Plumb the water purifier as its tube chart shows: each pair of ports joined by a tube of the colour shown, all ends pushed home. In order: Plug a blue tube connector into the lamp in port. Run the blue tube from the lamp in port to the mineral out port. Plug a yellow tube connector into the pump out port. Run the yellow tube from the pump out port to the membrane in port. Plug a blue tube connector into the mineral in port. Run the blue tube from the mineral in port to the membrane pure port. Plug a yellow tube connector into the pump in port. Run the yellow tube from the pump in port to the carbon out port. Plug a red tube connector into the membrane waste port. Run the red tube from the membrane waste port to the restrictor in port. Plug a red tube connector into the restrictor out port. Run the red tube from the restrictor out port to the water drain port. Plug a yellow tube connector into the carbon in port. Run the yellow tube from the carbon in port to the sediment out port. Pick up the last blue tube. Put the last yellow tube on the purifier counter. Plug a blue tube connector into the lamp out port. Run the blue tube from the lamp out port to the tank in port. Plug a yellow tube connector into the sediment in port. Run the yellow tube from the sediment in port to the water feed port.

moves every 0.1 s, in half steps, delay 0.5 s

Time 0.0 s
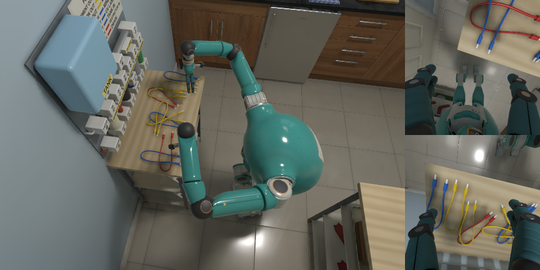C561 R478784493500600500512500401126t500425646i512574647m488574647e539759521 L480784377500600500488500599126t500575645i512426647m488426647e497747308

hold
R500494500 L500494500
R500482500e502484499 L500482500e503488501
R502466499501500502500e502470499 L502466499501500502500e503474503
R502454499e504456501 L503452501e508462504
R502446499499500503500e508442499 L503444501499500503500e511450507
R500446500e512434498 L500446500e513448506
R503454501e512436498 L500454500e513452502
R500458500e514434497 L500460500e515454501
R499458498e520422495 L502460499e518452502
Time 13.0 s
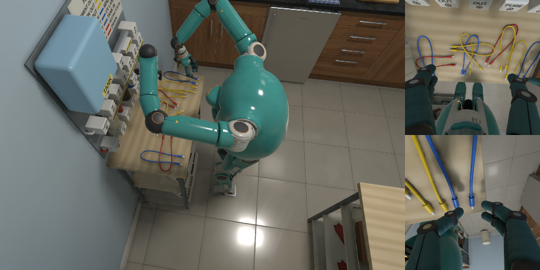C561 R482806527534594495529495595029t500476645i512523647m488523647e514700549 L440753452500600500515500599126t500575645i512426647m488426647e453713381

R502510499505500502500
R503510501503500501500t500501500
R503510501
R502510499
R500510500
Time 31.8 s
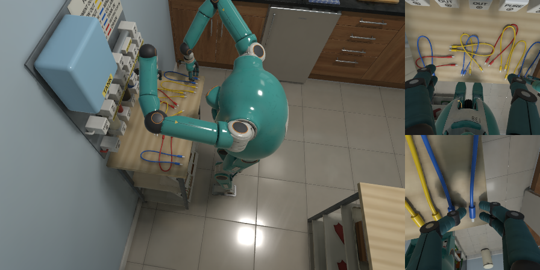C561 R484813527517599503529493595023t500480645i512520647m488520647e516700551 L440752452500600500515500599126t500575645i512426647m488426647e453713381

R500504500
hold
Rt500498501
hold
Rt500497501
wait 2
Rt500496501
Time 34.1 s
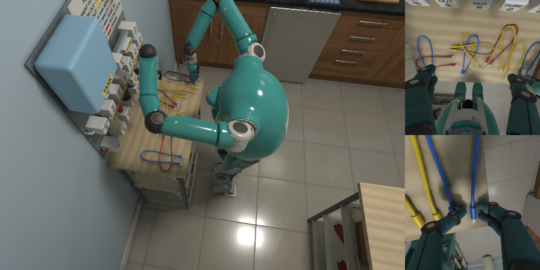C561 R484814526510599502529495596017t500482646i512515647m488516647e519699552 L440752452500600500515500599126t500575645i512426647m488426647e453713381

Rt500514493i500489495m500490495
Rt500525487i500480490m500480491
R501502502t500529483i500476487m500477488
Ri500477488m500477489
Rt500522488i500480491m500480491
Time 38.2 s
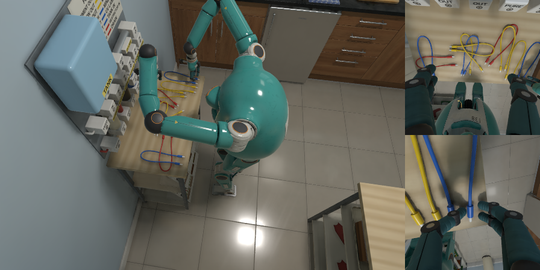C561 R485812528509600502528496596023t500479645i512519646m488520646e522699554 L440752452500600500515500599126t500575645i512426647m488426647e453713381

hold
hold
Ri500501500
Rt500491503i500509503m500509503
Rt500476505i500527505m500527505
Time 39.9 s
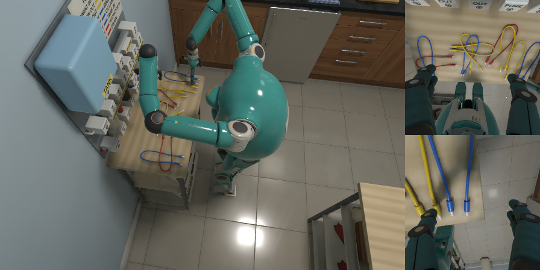C561 R486809529507600500526499597126t500425646i512573647m488573647e528699557 L440752452500600500515500599126t500575645i512426647m488426647e453713381

Rt500505500i500495500m500495500
Rt500506500i500496500m500496500
Rt500499501i500496500m500496500
Rt500496500i500499500m500499500
Rt500503500i500499500m500499500
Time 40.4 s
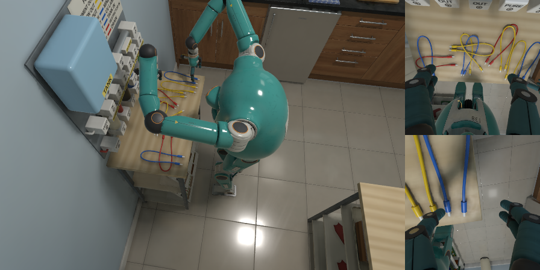C561 R486809530507600500525499597096t500442645i512555646m488555646e529699558 L440752452500600500515500599126t500575645i512426647m488426647e453713381

Rt500508500i500495500m500495500
R500500506t500506500i500496500m500496500
R501500510t500510498i500495500m500495500
Rt500509495i500495498m500495498
R501500502t500508495i500495497m500495497
Rt500500502i500495496m500495496
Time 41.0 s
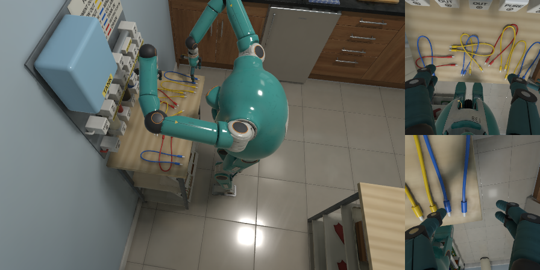C561 R486809530507600500526499597089t500445646i512551647m488551647e529699558 L440752452500600500515500599126t500575645i512426647m488426647e453713381

Rt500504499i500498500m500498500
Rt500512497i500492500m500492500
Rt500502498i500501500m500500499
Rt500502501i500496498m500496498
R502502499t500494501i500504500m500504500
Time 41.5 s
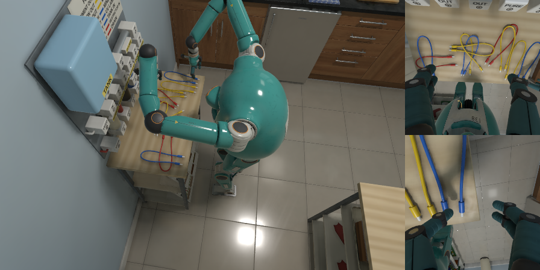C561 R486809532507600500526499597067t500458642i512542644m488542644e530699558 L440752452500600500515500599126t500575645i512426647m488426647e453713381

R503506501t500497499i500502498m500502499
R505510502
R507514502i500501499m500501499
R507518502t500499500
R503518501
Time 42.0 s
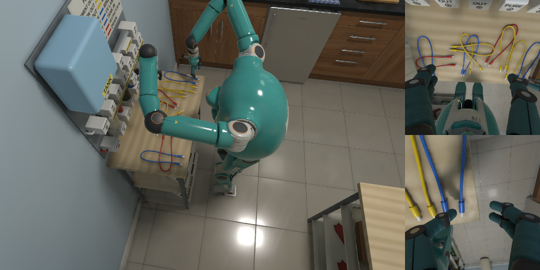C561 R486809532507600500526499597059t500462642i512538643m488538643e530699558 L440752452500600500515500599126t500575645i512426647m488426647e453713381

R501516502
R501516502
R501512502
R501508502
R501504504
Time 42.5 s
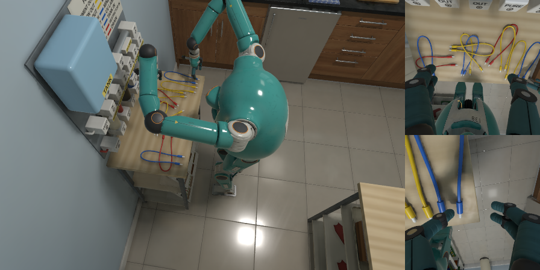C561 R487812532507600500525499597065t500459641i512541642m488540642e528700558 L440752452500600500515500599126t500575645i512426647m488426647e453713381

R500500506
R501500510
R500500511
R500500513
R501500515
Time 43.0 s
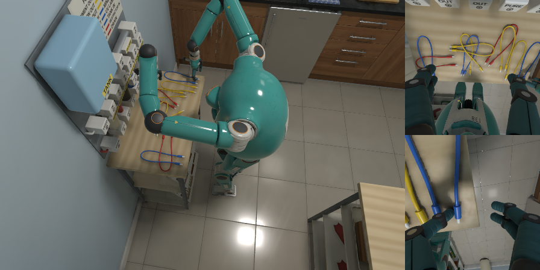C561 R488816533507600500525499597065t500458641i512541642m488540642e526701557 L440752452500600500515500599126t500575645i512426647m488426647e453713381

R501500515
R502500512
R501500508
R500500506
hold
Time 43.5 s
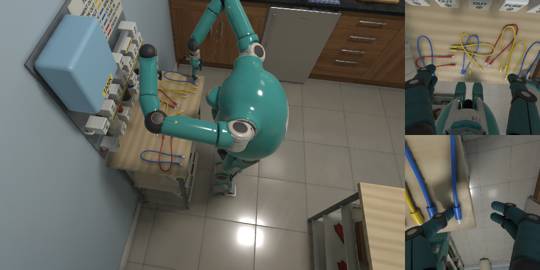C561 R488815536507600500525499597065t500458641i512541642m488540642e528702559 L440752452500600500515500599126t500575645i512426647m488426647e453713381

hold
Rt500501499i500499499m500499499
R499498498t500503500i500498500m500498500
Rt500506500i500495500m500496500
R499496496t500512498i500491499m500492499
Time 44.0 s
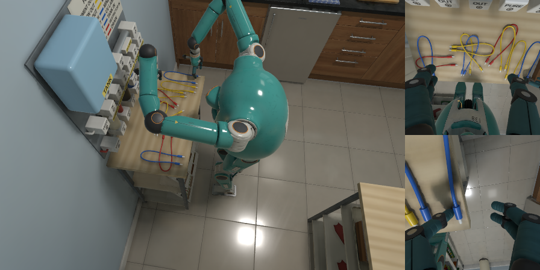C561 R488815538507600500526499597065t500458641i512541642m488540642e530702560 L440752452500600500515500599126t500575645i512426647m488426647e453713381

R500494494t500502495i500496493m500497493
R499494490t500500493
R499496490i500501493m500500493
R499496490i500498494m500498494
R499496490t500502496i500496496m500496496
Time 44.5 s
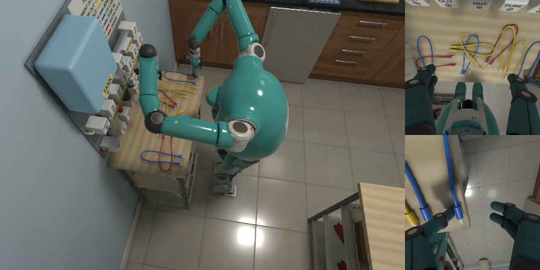C561 R488815538507600500526498597059t500462641i512538642m488538642e530702560 L440752452500600500515500599126t500575645i512426647m488426647e453713381

R498498488t500507496i500496497m500496497
R498500488t500508497i500496499m500496499
R497502491t500508498i500494499m500495499
R495502491t500506500i500495500m500495500
R495504491t500506500i500495500m500495500
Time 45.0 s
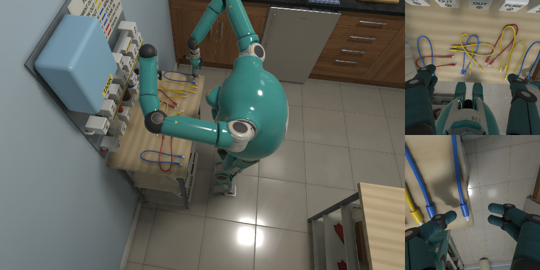C561 R488814535507600500525498597051t500464634i512532632m488533632e529701559 L440752452500600500515500599126t500575645i512426647m488426647e453713381

R495504493t500504500i500495500m500495500
R497502497t500502500i500495500m500495500
R497502499t500501500m500496500
Rt500501500
Rt500501498i500497499m500497499
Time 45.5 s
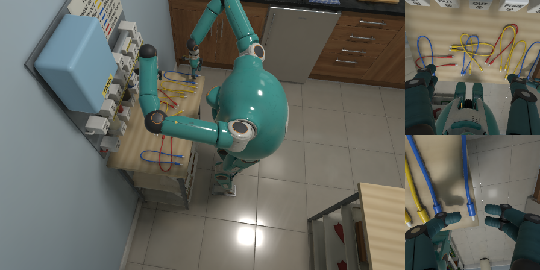C561 R487814532507600500525498597034t500474630i512526631m488526631e526700557 L440752452500600500515500599126t500575645i512426647m488426647e453713381

Rt500501500i500499500m500499500
Rt500502499i500497499m500497499
Rt500499500i500500501m500500501
R500502500502498499500t500500501i500501500
R500504500502496499500t500500501
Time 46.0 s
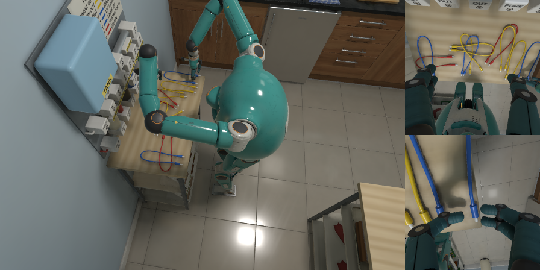C561 R486815532507600500526498597024t500478629i512520630m488520630e525700556 L440752452500600500515500599126t500575645i512426647m488426647e453713381

R498506501502494499500i500501500m500501500
R498506501501494497500
R498508501501494497500
R498508501502492499500
R498508501502492499500
R498508501502494499500
R498506501502494499500
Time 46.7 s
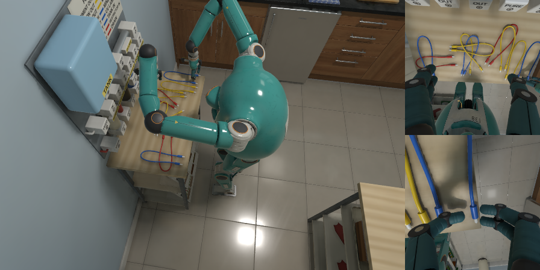C561 R486816532508600501522497597024t500479630i512520630m488520631e523700555 L440752452500600500515500599126t500575645i512426647m488426647e453713381

R501504502
hold
hold
hold
hold
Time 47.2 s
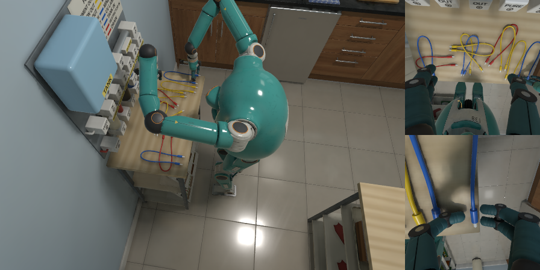C561 R485818532509600503516495599024t500479630i512520630m488520631e520701554 L440752452500600500515500599126t500575645i512426647m488426647e453713381

hold
R500502500
hold
R500502500
R497502499
R498504501
R500502500
Rt500499500
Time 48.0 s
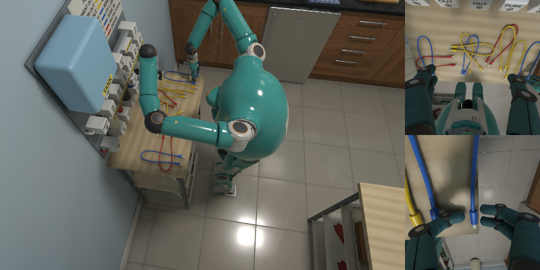C561 R485818532509600504515495599024t500479630i512520630m488520631e519701554 L440752452500600500515500599126t500575645i512426647m488426647e453713381

R500502500
hold
R500502500
Rt500499501
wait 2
R503502501
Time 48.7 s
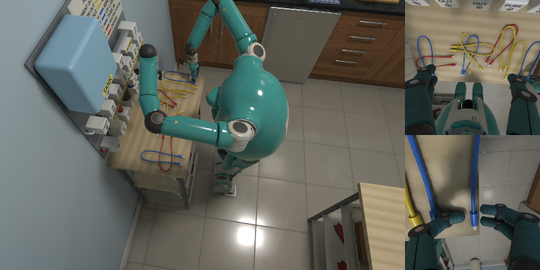C561 R485819532509600504515495599024t500479629i512520630m488520631e519701554 L440753452500600500515500599126t500575645i512426647m488426647e453713381

R505502502
R506502504
Rt500498502
R503502501t500504501i500495500m500495500
hold
R503502501m500495500
Rt500503500i500495500m500495500
Rt500503500i500501500m500495500
Ri500501500m500495500
